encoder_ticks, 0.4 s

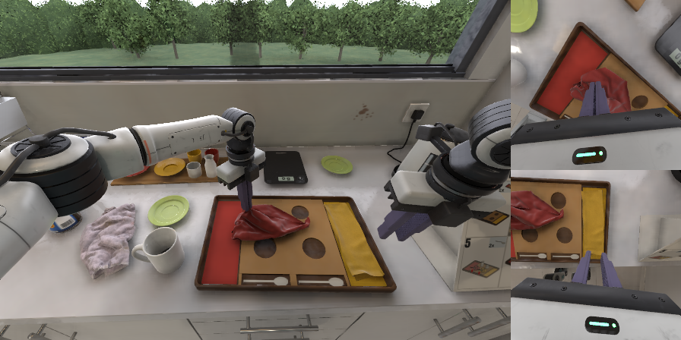R joints 74 72 -61 130 85 -99 66, 381 -302 171, 17 -3 -98, -18 -98 -1, 25. L joints 89 2 -99 53 -82 82 -86, 554 1 77, -3 -5 -100, 68 -73 1, 2. Torso joints 403. Base. Head -3 39. Camera 156 -5 533, 78 -4 -63, -5 -100 0
2885,2863,1354,3526,3017,919,2801,25,3065,2070,927,2655,1112,2980,1065,2,403,0,0,2048,2013,2491

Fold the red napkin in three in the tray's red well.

2885,2863,1354,3526,3017,919,2801,24,3106,2091,926,2719,1102,3008,1019,0,403,0,0,2048,2013,2492
